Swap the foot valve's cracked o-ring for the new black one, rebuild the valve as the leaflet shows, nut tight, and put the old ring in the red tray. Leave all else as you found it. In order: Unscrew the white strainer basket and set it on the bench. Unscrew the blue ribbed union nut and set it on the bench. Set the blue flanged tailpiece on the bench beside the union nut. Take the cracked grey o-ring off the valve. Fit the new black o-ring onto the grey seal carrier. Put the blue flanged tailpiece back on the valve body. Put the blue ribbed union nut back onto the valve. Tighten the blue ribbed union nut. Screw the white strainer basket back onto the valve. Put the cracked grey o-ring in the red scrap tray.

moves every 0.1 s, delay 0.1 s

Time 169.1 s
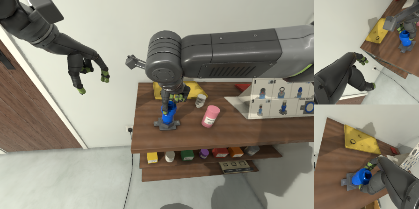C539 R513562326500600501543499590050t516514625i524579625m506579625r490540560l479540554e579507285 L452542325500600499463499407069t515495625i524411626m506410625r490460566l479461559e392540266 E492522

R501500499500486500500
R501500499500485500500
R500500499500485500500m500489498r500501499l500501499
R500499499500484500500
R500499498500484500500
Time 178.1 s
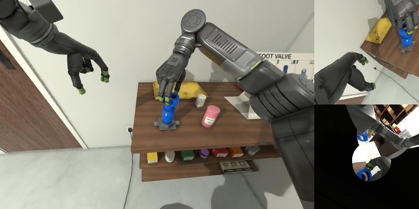C539 R514550328499600499441499419047t515515624i523578625m506576625r490543556l478542551e575532299 L452541324500600499463499407069t515495625i524411626m506410625r490460566l479461559e392540266 E492522

R500494499
hold
R500498499
hold
hold
hold
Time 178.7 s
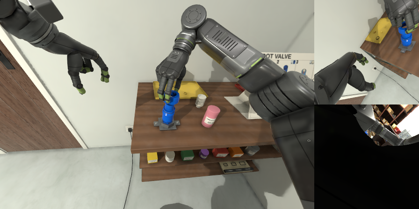C539 R514549328500600499441499419047t515515624i523578625m506576625r490543556l478542551e574531299 L452541324500600499463499407069t515495625i524411626m506410625r490460566l479461559e392540266 E492522

R502497500500503500500
R504496503500507500500
R505495505501510500500
R505496505501511500500e507496497
R506496505500512500500
R506497506500513500500
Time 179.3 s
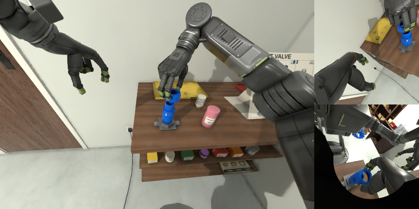C539 R515548331500600499431499428047t515515624i523578625m506576625r490543556l478542551e577531298 L452542325500600499463499407069t515495625i524411626m506410625r490460566l479461559e392540266 E492522

R506499507500515500500
R506498507500515500500
R508497507500516500500
R508498507500516500500
R508499508500517500500e514498494
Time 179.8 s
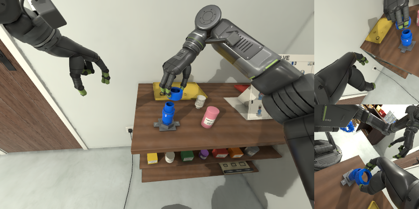C539 R519548335500600499414499449047t515515624i523578625m506576625r490543556l478542551e583532296 L452543325500600499463499407069t515495625i524411626m506410625r490460566l479461559e392541266 E492522

R508500510501518500500
R508500511501518500500
R509500512501519501500
R510503512500519501500
R511504513500519500500
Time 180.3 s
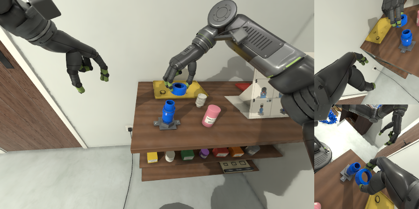C539 R523547339499600500402499478047t515515624i523578625m506576625r490543556l478542551e591530292 L452541324500600499462499407069t515495625i524411626m506410625r490460566l479461559e392539266 E492522

R510506513500519500500
R509507512500519500500e512500493
R510508512500520500500
R509507511501519500500
R509510511501519500500t502522496i499488498m500490497
